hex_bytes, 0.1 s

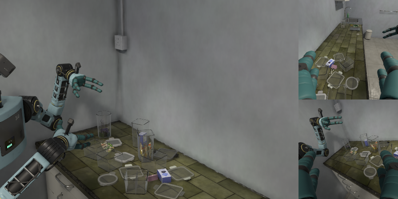R -290 542 1281, 13 13 98, 92 36 -17, 112, tips 19 -66 131, 19 66 131, -19 66 131, -19 -66 131. L -292 483 1679, 67 29 -68, -71 -1 -71, 112, tips 19 66 131, 19 -66 131, -19 -66 131, -19 66 131. Camera 896, 0 30 95, 100 0 0

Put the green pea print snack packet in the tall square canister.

80080080080080080000080080080080080080080080080080080080079D78B7E78827FC7621BA8007B381A80088081A80088081A80078081A
